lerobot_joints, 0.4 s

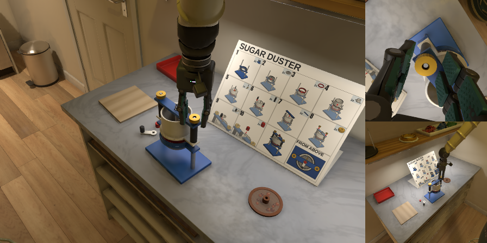R joints 165 42 -18 128 -62 -38 -165, 496 -494 217, 0 0 -100, -13 99 0, 40. Torso joints 774. Base. Camera -46 -654 680, 72 25 -65, 33 -94 0
{"j1.pos": 165.5, "j2.pos": 42.5, "j3.pos": -18.4, "j4.pos": 128.0, "j5.pos": -61.9, "j6.pos": -37.8, "j7.pos": -165.5, "grip.pos": 36, "t1.pos": 773.8, "forward.pos": 0.0, "left.pos": 0.0, "turn_left.pos": 0.0}

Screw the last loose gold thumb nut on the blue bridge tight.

{"j1.pos": 165.4, "j2.pos": 42.5, "j3.pos": -18.4, "j4.pos": 128.0, "j5.pos": -61.8, "j6.pos": -37.8, "j7.pos": -165.5, "grip.pos": 15, "t1.pos": 773.8, "forward.pos": -0.1, "left.pos": 0.0, "turn_left.pos": 0.0}
